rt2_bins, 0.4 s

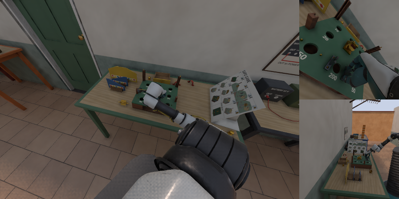R 355 -484 101, -17 -10 -98, 49 -87 0, 10, tips 15 28 125, 16 63 126, 7 44 74, -10 40 66, -21 40 59. Base. Head -46 46. Camera 70 -63 665, 45 -50 -74, -72 -70 3

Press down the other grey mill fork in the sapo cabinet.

0 128 128 128 128 128 128 255 129 135 126 129 123 126 128 128 124 128 128 124 129 128 126 128 128 128 128 128
